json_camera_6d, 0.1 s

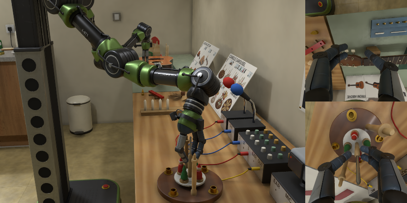R 116 170 960, 3 95 31, 72 -23 65, 21, tips 0 -19 145, 12 18 146, -12 18 146. L -42 -268 2100, 2 95 31, 11 -31 94, 40, tips 0 29 146, 12 -28 147, -12 -28 147. Base. Camera 576, -2 -95 -31
{"right": {"position": [0.116, 0.170, 0.960], "rotation": [-0.694, -0.207, 0.690, 0.720, -0.233, 0.654], "gripper": 0.021, "thumb": [0.000, -0.019, 0.145], "index": [0.012, 0.018, 0.146], "middle": [-0.012, 0.018, 0.146]}, "left": {"position": [-0.042, -0.268, 2.100], "rotation": [-0.994, -0.016, 0.106, 0.106, -0.313, 0.944], "gripper": 0.040, "thumb": [0.000, 0.029, 0.146], "index": [0.012, -0.028, 0.147], "middle": [-0.012, -0.028, 0.147]}, "base": [0.000, 0.000, 0.000]}

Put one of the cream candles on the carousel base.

{"right": {"position": [0.115, 0.160, 0.957], "rotation": [-0.694, -0.207, 0.690, 0.720, -0.233, 0.654], "gripper": 0.021, "thumb": [0.000, -0.020, 0.145], "index": [0.012, 0.019, 0.146], "middle": [-0.012, 0.019, 0.146]}, "left": {"position": [-0.042, -0.268, 2.100], "rotation": [-0.994, -0.016, 0.106, 0.106, -0.311, 0.944], "gripper": 0.040, "thumb": [0.000, 0.029, 0.146], "index": [0.012, -0.028, 0.147], "middle": [-0.012, -0.028, 0.147]}, "base": [0.000, 0.000, 0.000]}
